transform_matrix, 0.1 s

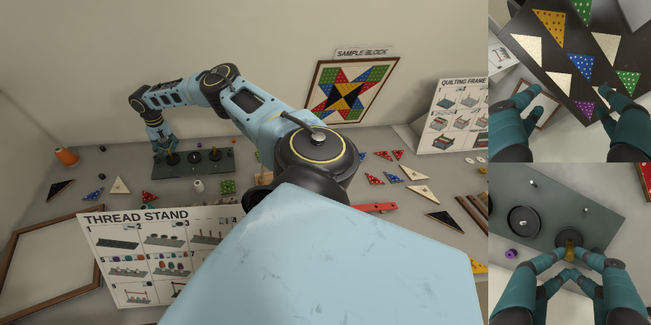R 583 -387 69, 0 0 -100, 53 85 0, 7, tips 19 -11 130, 19 12 130, -19 5 130, -19 -4 130. L 434 316 313, 0 0 -100, 13 99 0, 80, tips 18 48 131, 19 -48 131, -19 -49 131, -19 48 131. Base. Head -64 52. Camera 87 -67 631, 27 -55 -79, -90 -44 0
right matrix: -0.849 0.528 0.002 0.583 0.528 0.849 0.002 -0.387 -0.001 0.003 -1.000 0.069; gripper: 0.007; thumb: 0.019 -0.011 0.130; index: 0.019 0.012 0.130; middle: -0.019 0.005 0.130; ring: -0.019 -0.004 0.130
left matrix: -0.992 0.126 0.001 0.434 0.126 0.992 -0.002 0.316 -0.002 -0.002 -1.000 0.313; gripper: 0.080; thumb: 0.018 0.048 0.131; index: 0.019 -0.048 0.131; middle: -0.019 -0.049 0.131; ring: -0.019 0.048 0.131
base: 0.000 0.000 0.000
head: -1.111 0.910

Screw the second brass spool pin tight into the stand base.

right matrix: -0.709 0.705 0.002 0.580 0.705 0.709 0.002 -0.390 0.000 0.002 -1.000 0.070; gripper: 0.000; thumb: 0.019 0.013 0.116; index: 0.019 -0.022 0.106; middle: -0.019 -0.028 0.104; ring: -0.019 0.031 0.102
left matrix: -0.992 0.127 0.001 0.434 0.127 0.992 -0.001 0.316 -0.001 -0.001 -1.000 0.313; gripper: 0.081; middle: -0.019 -0.048 0.131
base: 0.000 0.000 0.001
